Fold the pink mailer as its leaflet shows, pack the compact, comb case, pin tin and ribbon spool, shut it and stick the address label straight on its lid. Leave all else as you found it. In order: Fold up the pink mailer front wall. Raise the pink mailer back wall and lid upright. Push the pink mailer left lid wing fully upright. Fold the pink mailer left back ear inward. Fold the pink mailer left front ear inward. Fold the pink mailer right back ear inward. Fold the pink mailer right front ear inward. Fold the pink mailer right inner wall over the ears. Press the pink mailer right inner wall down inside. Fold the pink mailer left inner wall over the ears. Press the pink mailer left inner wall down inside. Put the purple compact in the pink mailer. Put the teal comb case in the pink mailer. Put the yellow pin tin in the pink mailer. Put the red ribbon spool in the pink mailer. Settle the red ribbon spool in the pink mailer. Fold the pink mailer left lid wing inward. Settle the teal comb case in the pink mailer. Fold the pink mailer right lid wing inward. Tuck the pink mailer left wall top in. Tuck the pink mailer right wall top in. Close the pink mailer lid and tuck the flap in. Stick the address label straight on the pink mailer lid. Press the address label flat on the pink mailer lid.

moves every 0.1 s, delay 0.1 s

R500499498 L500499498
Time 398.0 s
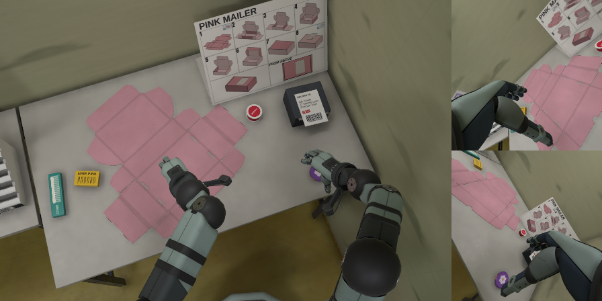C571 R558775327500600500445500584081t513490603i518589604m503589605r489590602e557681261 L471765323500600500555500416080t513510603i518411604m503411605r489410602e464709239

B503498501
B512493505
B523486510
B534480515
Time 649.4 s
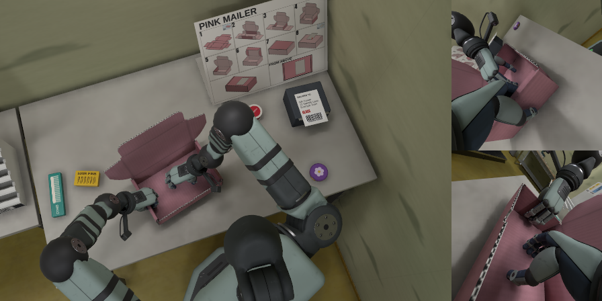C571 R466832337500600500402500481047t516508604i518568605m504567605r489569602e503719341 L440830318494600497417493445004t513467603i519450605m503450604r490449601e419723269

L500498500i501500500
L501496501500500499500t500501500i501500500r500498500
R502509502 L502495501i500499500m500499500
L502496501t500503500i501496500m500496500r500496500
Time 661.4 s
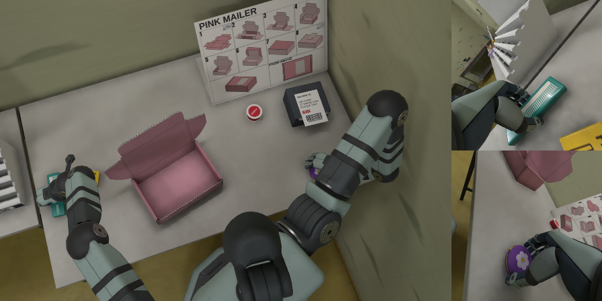C571 R572832346500600500414500551059t513501604i517575605m504569605r489562602e589724349 L367832328498599510598500521035t514485604i518438605m503438605r489438602e422747280

Ri500495500r500495500 Lr500502500
Ri500496500r500495500
Ri500495500r500501500
Ri500495500r500501500
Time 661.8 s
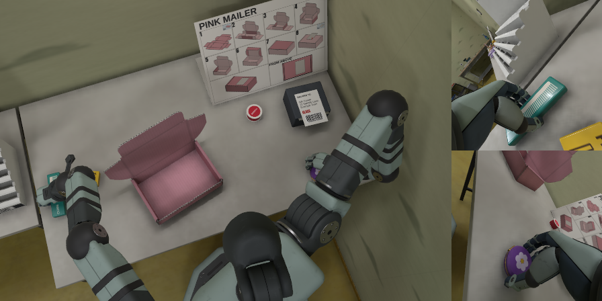C571 R572832346500600500414500551058t513499604i517570605m504570605r489557602e589724349 L367832328498599510598500521035t514486604i518438605m503438605r489438602e422747280

Ri500495500
Rt499504501i500499500r500505500
Rt500510501i500497500m500498500
Rt500516500i500494499m500496499
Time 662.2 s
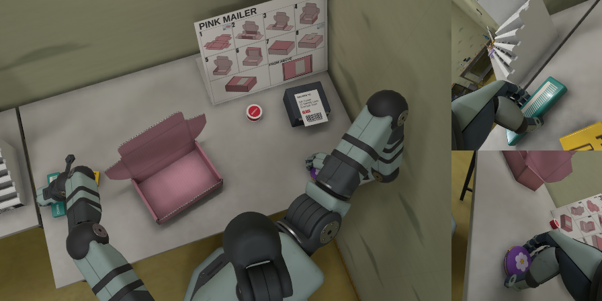C571 R572832346500600500414500551057t513499604i518567605m504570605r489560602e589724349 L367832328498599510598500521035t514486604i518438605m503438605r489438602e422747280

Rt501520500i500490499m500495499r500501500
Ri500488498r500498500 Lt499485497
Rt501518499i499486498m500495499
Rr500497499
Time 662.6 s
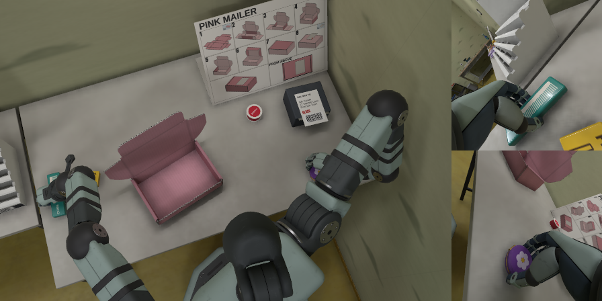C571 R572832346500600500414500551052t513504605i518568605m503568605r489562602e589723349 L367832328498599510598500521035t513486604i518438605m503438605r489438602e422747280

Rr500499500
hold
hold
R501487498 L500493498
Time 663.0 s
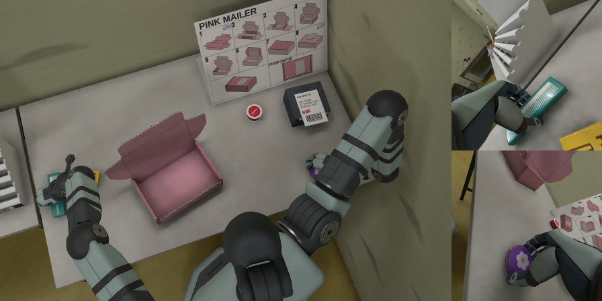C571 R572832346500600500414500551052t513504605i517568605m503568605r489561602e589723349 L367832328498599510598500521035t513486604i518438605m503438605r489438602e422747280

R500475499 L500486498
R493474503500499500500 L499482497
R484481507 L499481497
R478486511500498500500 L501483497500501500500
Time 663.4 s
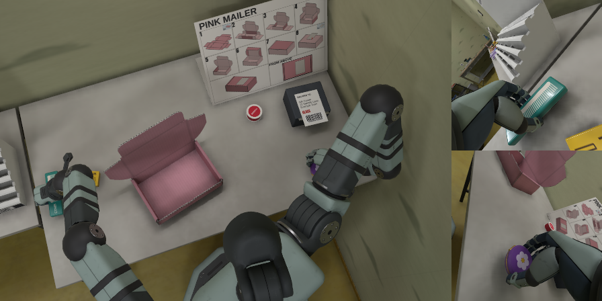C571 R569823348500600500414500551052t513504605i517568605m503568605r489561602e582715350 L367826328498599510598500521035t513486604i518438605m503438605r489438602e421741279

R475490512500497500500 L504486496500503500500
R474491513500497500500 L505488494500505500500
R474491514500497500500 L506489491500507500500
R475490514500497500500 L506490490500509500500
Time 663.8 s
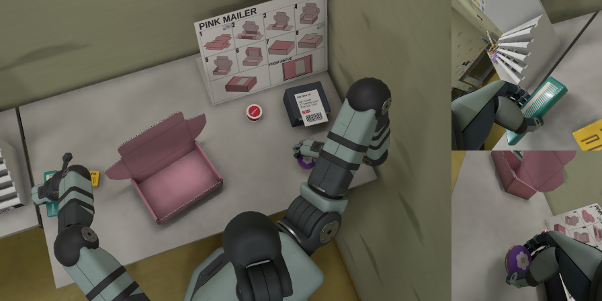C571 R559819354501600500412501547052t513504605i517568605m503568605r489561602e573709350 L369821326499599510599500514035t513486604i518438605m503438605r489438602e419733275

R475489513500497501500 L506491489500509500500
R474490513500498501500t502518499 L506492490500509500500
R472491513500498500500 L507491491500509500500e492488485
R470492511500498500500 L506491491500509500500
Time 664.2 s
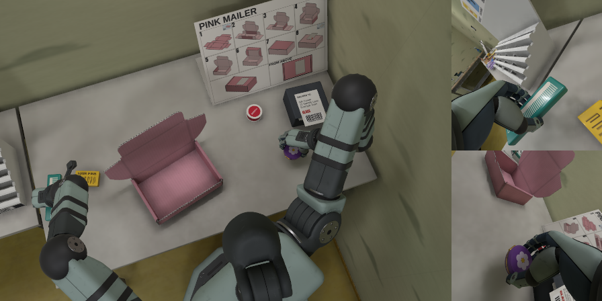C571 R547816361500600499410500544052t513504605i517568605m503568605r489561602e563704349 L372817322500599510600500500035t513486604i518438605m503438605r489438602e416726268

R469492508500498500500 L506491491500508500500
R469493503 L507493491500508500500
R469494498501500500500 L510495491500509499500
R469495496501501500500 L510496490500509499500
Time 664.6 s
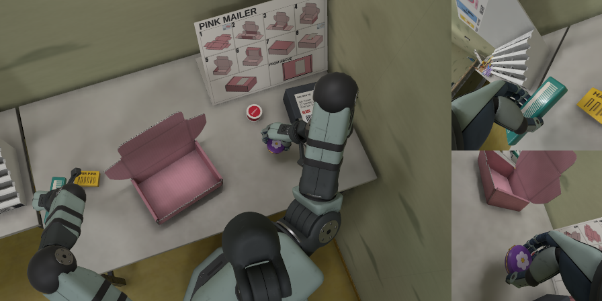C571 R534813363500600499409500542052t513504605i517568605m503568605r489561602e553701348 L375814319501600510599500488035t513486604i518438605m503438605r489438602e414721262

R468495495 L510496491501509500500
R468496495500501500500 L511497491500508500500t499485497i499508499m501504499r501503499
R470497495 L512498491500508500500
R470496496500501501500 L512497491500509500500
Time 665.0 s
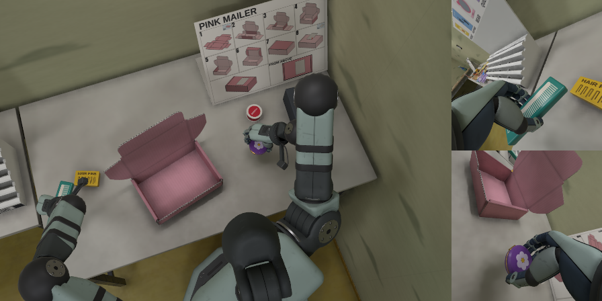C571 R520812361501600499410501543052t513504605i517568605m503568605r489561602e542699346 L379813315502599510597500475035t513486604i517438605m504438605r490438602e412717257

R469495495 L512497491500509500500
R468494495 L511496491500509500500
R470494495500501500500 L511497491500508499500
R471495494 L512497491500508499500
